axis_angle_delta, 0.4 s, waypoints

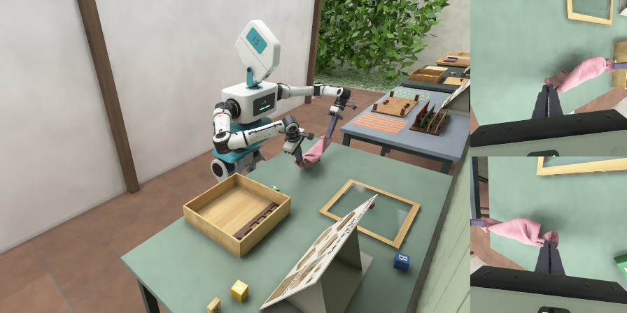R 471 -134 122, -2 48 -88, 2 -88 -48, 3. L 462 205 120, 0 -48 -88, 2 -88 48, 4. Base. Camera 1051 -1226 801, -60 64 -48, 74 67 -3

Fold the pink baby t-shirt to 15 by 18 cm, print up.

right position: 4.3 0.4 -4.4; rotation: -0.99 -0.14 -0.08 4.5; gripper: 0.2
left position: 4.0 0.1 -4.3; rotation: 0.99 -0.11 0.09 4.4; gripper: 0.0
base: 0.0 0.0 0.0
